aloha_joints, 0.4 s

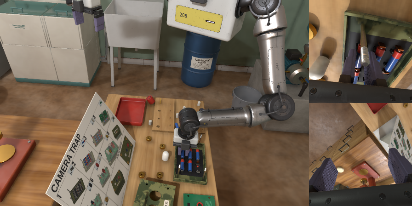R joints 69 59 -48 124 94 -115 62, 409 -300 472, 0 0 -100, 0 100 0, 94. L joints 25 31 -61 98 37 -85 81, 393 151 35, 0 0 -100, -44 90 0, 19. Torso joints 505. Base. Camera 1013 372 803, -67 -40 -63, -55 84 4
[0.430, 0.541, -1.065, 1.710, 0.637, -1.476, 1.417, 0.20, 1.196, 1.035, -0.841, 2.172, 1.641, -2.009, 1.082, 1.00, 0.505, 0.000, 0.000, 0.000]

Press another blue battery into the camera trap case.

[0.436, 0.544, -1.060, 1.731, 0.643, -1.495, 1.424, 0.00, 1.196, 1.035, -0.841, 2.172, 1.641, -2.009, 1.082, 1.00, 0.505, 0.000, 0.000, 0.000]
